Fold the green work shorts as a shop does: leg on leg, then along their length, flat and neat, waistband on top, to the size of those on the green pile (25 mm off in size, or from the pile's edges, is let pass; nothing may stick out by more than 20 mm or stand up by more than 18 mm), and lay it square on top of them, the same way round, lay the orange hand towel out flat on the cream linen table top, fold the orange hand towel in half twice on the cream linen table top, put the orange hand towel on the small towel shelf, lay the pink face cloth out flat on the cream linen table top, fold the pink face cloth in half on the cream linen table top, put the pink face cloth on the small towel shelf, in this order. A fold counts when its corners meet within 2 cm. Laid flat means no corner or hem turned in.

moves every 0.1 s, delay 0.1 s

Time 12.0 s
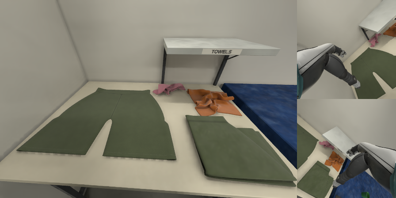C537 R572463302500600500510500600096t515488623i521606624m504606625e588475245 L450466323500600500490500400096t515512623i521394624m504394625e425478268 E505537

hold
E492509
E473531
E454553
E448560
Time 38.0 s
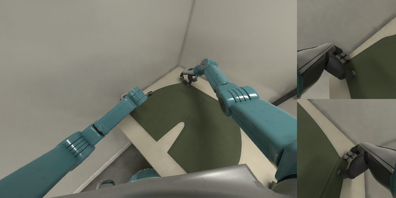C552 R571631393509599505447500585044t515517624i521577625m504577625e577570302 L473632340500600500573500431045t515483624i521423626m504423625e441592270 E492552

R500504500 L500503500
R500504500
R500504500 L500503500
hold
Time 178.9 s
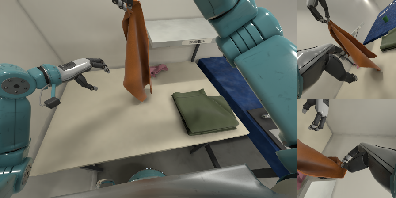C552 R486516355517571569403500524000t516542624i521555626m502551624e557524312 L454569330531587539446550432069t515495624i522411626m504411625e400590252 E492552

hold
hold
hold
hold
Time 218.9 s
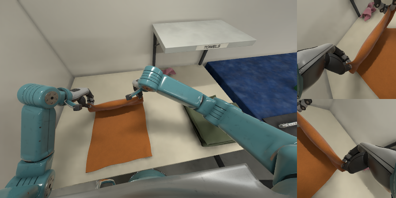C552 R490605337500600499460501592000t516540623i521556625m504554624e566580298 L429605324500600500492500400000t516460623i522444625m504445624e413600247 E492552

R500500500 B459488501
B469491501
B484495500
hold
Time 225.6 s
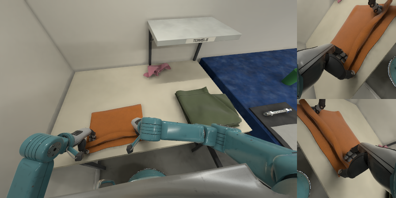C552 R491630296507599488450514585040t515519624i521574625m504575625e571596280 L432629283498597478494478403041t515481624i521425626m504425625e416603205 E492552

R501499488498492499500 L504499488495502500500i500501499
R501498488498492499500 L504498489495502500500
R501498489499492499500 L504498489495502500500
R501498489499492499500e502496504 L503497491496501500500
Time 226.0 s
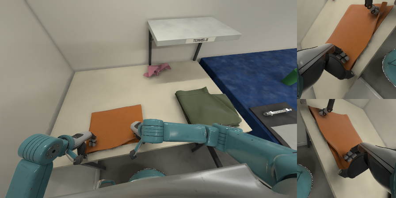C552 R491629291510599487440517578040t515519624i521575625m504575625e572596280 L434629277497596471491471405040t515481624i521426625m504425625e415603205 E492552

R501498490498493499500 L503497492496501501500
R501498493499495499500 L503498493497501501500
R500499495499496499500 L502499495498501500500
hold
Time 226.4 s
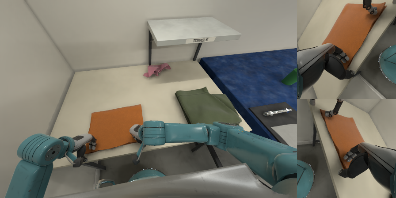C552 R492629287513598486433519572040t515519624i521574625m504575625e573594281 L435628274496594467490466406040t515481624i521426625m504425625e415603205 E492552

hold
hold
hold
R499496503501499501500t500497500i500503500m500503500 L499496506501503500500t500503500i500497500m500497500
R497493506501497501500 L498492513503506499500
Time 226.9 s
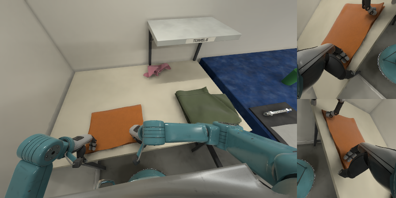C552 R492628287513598486432519571040t515519624i521574625m504575625e573594282 L435628274496594466489466407040t515481624i521426625m504425625e414603205 E492552

R494489510501495502500 L498488521505509499500e495502520
R492487512502494502500 L498486527506512499500e494502526
R490486512503493503500 L498485531507515498500
R488487511503492503500 L497485532507516498500
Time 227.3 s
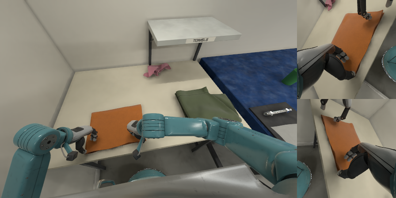C552 R489624291512599489428516567045t515516624i521577625m504578625e572592285 L435623282493596473477472407046t515484624i521423625m504422625e412604213 E492552

R486489510502491503500 L498488532506517497500
R485491508501491503500 L500491532505518497500
R484493506501491502500 L502492531504518497500
R482493505501491502500 L503492530504518497500
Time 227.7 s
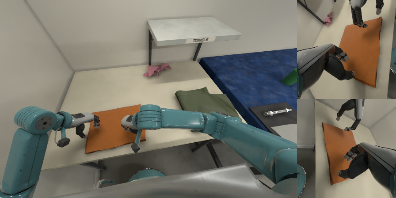C552 R483619295508599494418510556046t515516624i521577625m504578625e569589289 L434617298491598484450482415046t515484624i521423625m504422625e407602226 E492552

R480494504501490503500 L504493529504518497500
R479495504501490502500 L505494528504518497500
R478496502501491502500 L506495528503517497500
R477496501501491503500 L506496527503517496500
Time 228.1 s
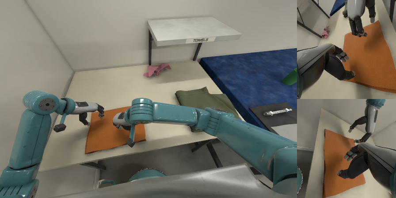C552 R474617297506600496410507544046t515516624i521577625m504578625e564587292 L436615311492599491428488431046t515484624i521423625m504422625e405598239 E492552

R477497500501490503500 L506497527504518496500e505493526
R477499499501490502500 L505498527504518497500
R475500498501490502500 L505500526502518498500
R474499497501489502500 L505501525501518498500
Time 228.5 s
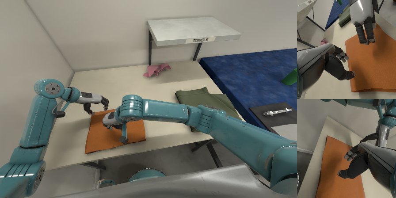C552 R464616297504600498405504531046t515516624i521577625m504578625e556585293 L439614323495600497412495452046t515484624i521423625m504422625e407595251 E492552

R472500496500488502500 L505501525501518498500
R471500496500489502500e477490503 L506501524501518498500
R472501496501490502500e478486506 L506501522501517498500
R475501497501491502500e480484507 L505501519501515498500
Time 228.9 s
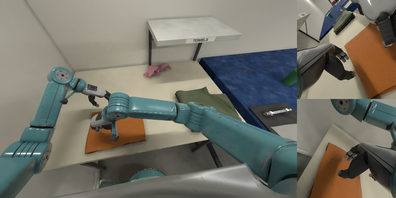C552 R452616296501600499401502514046t515516624i521577625m504578625e547582294 L441614333498600499403498478046t515484624i521423625m504422625e410588264 E492552

R480501497500492501500e484486506 L503502515501512499500
R485500498500495501500e488489504 L502502511501508499500
R492500499500497501500 L501501505501504500500
hold
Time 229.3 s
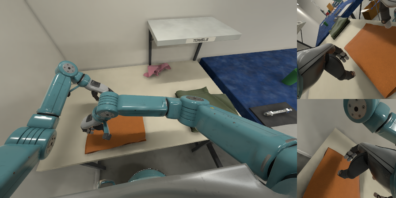C552 R444616295500600500400500504046t515516624i521577625m504578625e540575297 L443615339500600500400500493046t515484624i521423625m504422625e413582272 E492552

L500500500500500500500
hold
hold
B500500501
B499500511
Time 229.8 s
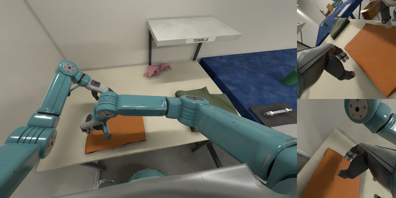C552 R443616295500600500400500504046t515516624i521577625m504578625e539575297 L443615339500600500400500494046t515484624i521423625m504422625e413582273 E492552

B498500528
B497499544
B496499550
B496499545
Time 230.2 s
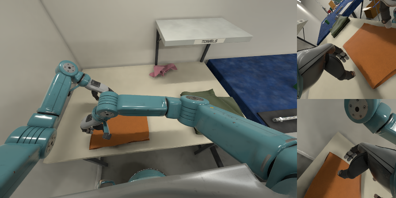C552 R443616295500600500400500504046t515516624i521577625m504578625e539575297 L443615339500600500400500493046t515484624i521423625m504422625e413582273 E492552

L501500500 B497499531
B499500513
hold
hold
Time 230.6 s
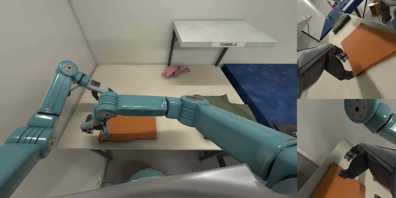C552 R443616295500600500400500504046t515516624i521577625m504578625e539575297 L443615339500600500400500493046t515484624i521423625m504422625e413582273 E492552

hold
hold
R500503500 L500503500500500499500
R499506500500500499500e499496502 L500507499500501498500
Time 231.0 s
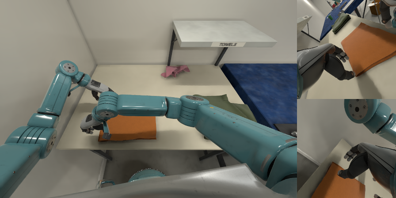C552 R443616295500600500400500504046t515516624i521577625m504578625e539575297 L443615339500600500400500493046t515484624i521423625m504422625e413582273 E492552

R499509499500500498500e497493503 L500511498500501497500
R499511499500499498500e496494503 L500513498500501497500
R498514499500499498500e496495502 L501516499500501496500
R498517500500500498500e495498499 L501518499501502496500
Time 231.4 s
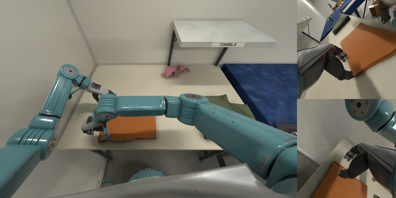C552 R443620295502600500400502503046t515516624i521577625m504578625e538573298 L443619338504600500400504495046t515484624i521423625m504422625e414583272 E492552

R499517500500500497500 L500519499501502496500
R500517500 L499518499500502496500
R500516500 L499517500
R500515500 L500515500
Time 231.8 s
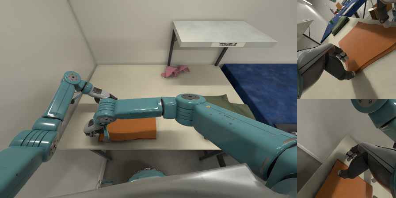C552 R443627295505600500400505503046t515516624i521577625m504578625e536574297 L443627338510599500401510497046t515484624i521423625m504422625e415584271 E492552

R500512499500500500500 L500512500
R500509500 L500508500
R500505500 L500504500
hold
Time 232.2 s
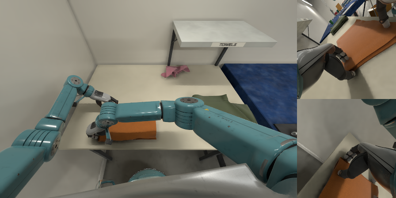C552 R443632295506600500400506503046t515516624i521577625m504578625e536576295 L443632338511599500401511498046t515484624i521423625m504422625e416585272 E492552

Li500499501
hold
Rt501503500i500498500m500497500 Lt500497501i500501501m500502501
R502501500500500498500t501506500m500498500 L501501500500500498500t500497500i500501500m500501500
R502502500500500497500t501513498i500493499m500496499 L502501500500500496500t500491499i500505499m500503499
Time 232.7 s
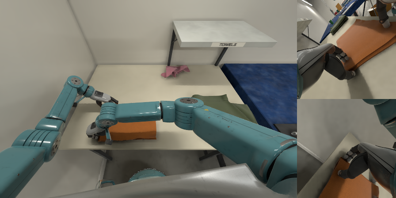C552 R443632295506600500400506503044t515517624i521576625m504576625e536576295 L443632338511599500401511498045t515483624i521424626m504423626e416585272 E492552

Rt502519496i499489498m500495498 L502502500t501484497i500510498m500506498
R501501501t502517497m500495499 Lt501482497i500511498m500506499
R500501500500500500500t501509499i500496500 Lt501488498i500508499
Rt500501501m500498501 Lt500497500i500504500m500503500
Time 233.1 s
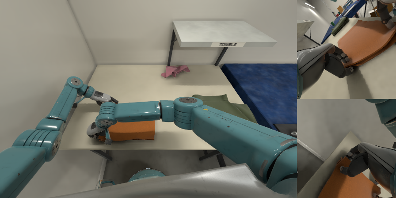C552 R444633295509600500400509503022t516532622i520566623m504571624e535575295 L444633338514599500401514498022t516468622i521433624m504428624e416585272 E492552

R499501500t500498501 Lt499502501i500501500
R501501500i500501501 L500501500t499504501
R502501500500500499500t500496501i500502501 L502501500500500499500t499506502i500498501m500501501
Rt500492502i500504501m500501501 Lt499509502i500496501m500499501
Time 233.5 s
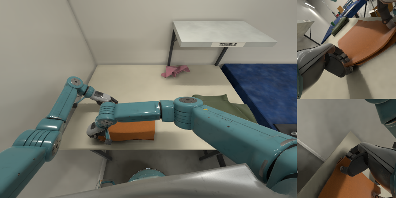C552 R444632294509600500400509503022t515531623i521567625m504570625e535575295 L444633338514599500401514498022t516469623i521434624m504430624e416585272 E492552

R502501501t500491501 L501500500500500499500t500508501i500495501
Rt500491501m500501500 Lt500507501i500495501m500498501
Rt500492501 Lt500506501i500496501m500498501
Rt500493501i500501500 Lt500506501i500497501
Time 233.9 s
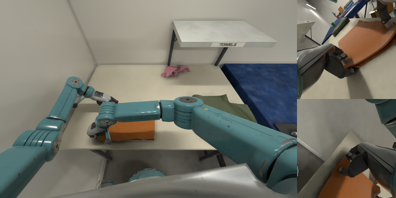C552 R444632295510600500401510502031t515525624i521571625m504571625e535575295 L445632338516599500401516498030t515475624i521430625m504429625e416585272 E492552

L500502500i500497500
Rt501500500i500499500 L500502501500500499500t500501500i500501500m500501500
R502502500500500499500t501509499i500494499m500498500 L501502500500500498500t500493499i500507499m500503499
R503502500t501516497i500490498m500495499 L502502500t501486497i500511498m500505499
R502501500500500499500t502519495i500489497m500494498 L502502500500500499500t501481495i500512497m500506498
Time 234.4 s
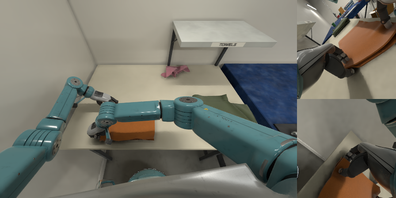C552 R444633295510599500401510502031t515523624i521569625m504571625e535575296 L445632338517599500401517498031t516476624i521430626m504429625e416585272 E492552

Rt502516496i500492498m500495499 Lt501487497
Rt501507499i500497500 Lt500496499i500503499
Rt500499501i500500501m500499501 L500501500t500502501i500500501m500501500
Rt500498501i500501501 Lt500503502i500499501m500500501
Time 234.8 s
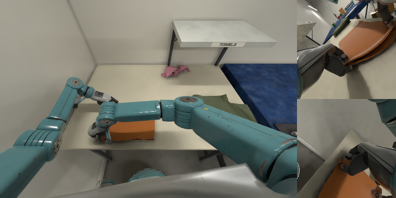C552 R445633295512599500401512502011t516537622i521561623m504565624e535575296 L445632338518598500402518498012t516463622i521438624m504434624e417585272 E492552

Lt500503501
Rt500497501m500499500 Lm500501501
Lt500501500
Rt500497501
R501501500500500499500t500502500i500497500m500498500 L501501500500500499500t500496500i500502500m500502500
R503501500500500498500t501508498i499493498m500496499 L502501500500500497500t501489498i500506499m500504499
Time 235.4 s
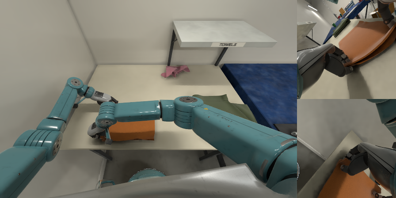C552 R445633295511599500401511502012t515535622i521562625m504564625e535575296 L445632338518598500402518498016t516468623i521438624m504435625e417585272 E492552

Rt501512496i499491497m500495498 Lt501485495i499509497m500505498
Ri499491497m500495499 L501501500500500499500t501485495i499509497m500506498
Rt501510497i500491497
hold
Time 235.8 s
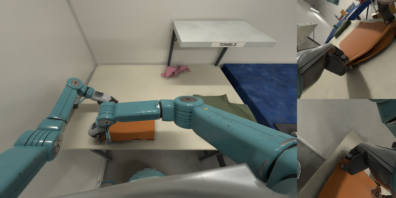C552 R446633295513599500401513502005t515539622i520559624m504560624e535575296 L446632338521598500402521498007t515462622i520442623m504439624e417585272 E492552

Rt501510497i500491497m500497499
Li500507498m500504499
Rt501511496
Ri500490497m500496498 Lt502488496
Rm500496499 Lt502487496i500508498m500504499
hold
Lt501487495m500505499
Ri499490497m500496499 Lt501486495i499508497
R500500500t501512496 L500500500i499509497
R501497500 L501498500m500505498
R502493500i499490496m500496498 L501494500
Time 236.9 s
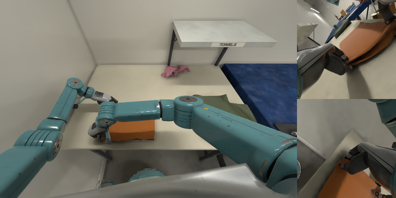C552 R446632294513599500401513502004t515539622i522558625m504559625e535574296 L446632338521598500402521498005t515462623i520444624m504440624e417585272 E492552

R503489500m501495498 L502490500t502485494
R504486500t502513495 L504486500
R506485500500500502500 L507484500500500502500
R508485500499500503500 L509484501500500504500
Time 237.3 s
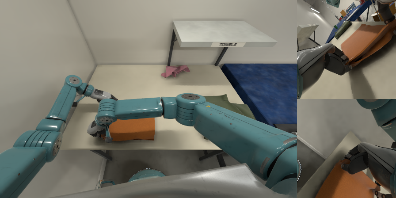C552 R447627294513599500401513502003t515539623i521557624m505558624e537573297 L448627338520598500402520498004t515462623i520444624m504441624e417585271 E492552

R511485500499500503500 L511485501500500504500
R513485500500500503500 L513486501500500504500
R513488501500500503500 L514488501500500504500
R512490501500500502500 L513489501500500503500m501504499
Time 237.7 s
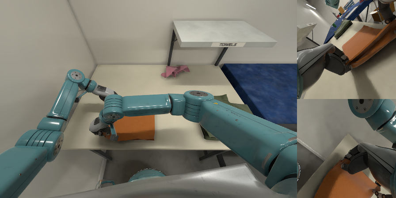C552 R452621295508600500400508502003t515539623i521557624m505558624e543572300 L452621338514599500401514498004t516462623i520444624m504441624e417585272 E492552

R510493500500500502500 L510492501500500502500
R508495500 L508495501500500501500
Lt501485495i500509497
hold
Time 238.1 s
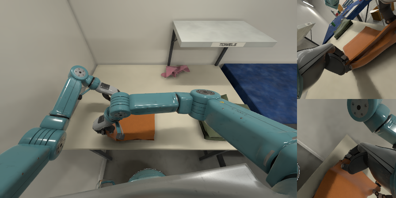C552 R456618295505600500400505502003t515539623i521557624m505558624e549572301 L456618338511599500401511498004t516462623i520444624m504442624e419585273 E492552

Lm500504499
Lm500505498
Lt501484494i499510496
R502498500 L502498500500500501500
R506496500500500501500e508497504 L506496500500500502500
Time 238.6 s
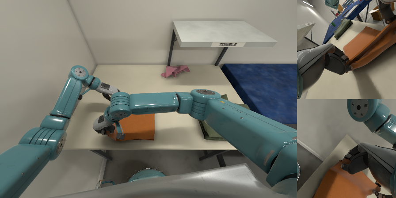C552 R456618295505600500400505502003t515539623i521557624m505558624e549572301 L456618338511599500401511498004t516462624i521444625m504442625e419585273 E492552

R510493500500500503500 L511492501500500502500m500505498
R514490500500500504500 L516490501500500503500
R518489501500500505500 L519489501500500504500e502493507
R521490501500500505500 L522490501500500504500e500490508
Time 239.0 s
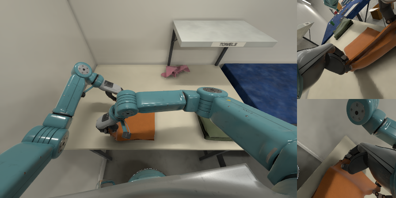C552 R461614295501600500400501503003t515540622i521557625m505558624e554571303 L461615339507600500400507498004t516462624i520444624m504442624e421584274 E492552

R522492501500500505500 L523492502500500504500e501490509
R522496500500500505500 L524495502500500505500e503491510
R523500501499500506500 L524499502500500505500e505491510
R524502501499500507500 L524501502500500504500e509492509
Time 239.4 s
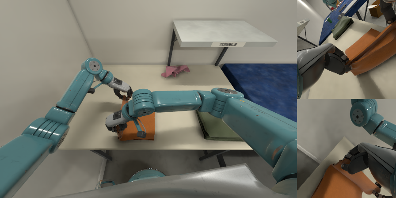C552 R470612295493600501400493503002t515540622i521557625m505558624e567572302 L471612339499600500400499498004t516462624i520444624m504442624e422580278 E492552

R525504501500500507500 L525504501500500504500
R525506501500500507500 L525506501500500504500
R524508501500500507500 L524507502500500505500
R523509501500500507500 L524508502500500505500
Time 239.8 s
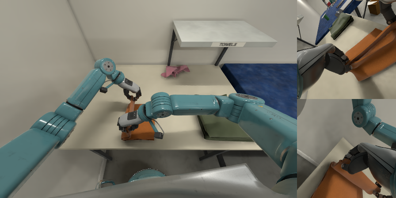C552 R479613296484599500401484503002t515540622i522558625m505558624e582574298 L480613339494600500400494498004t516462624i520444624m504442624e427578281 E492552

R523510501500500507500 L523510502500500505500
R522512501500500508500 L522511501500500505500
R520513501500500508500 L520512502500500505500
R518513501500500508500 L518512502500500505500
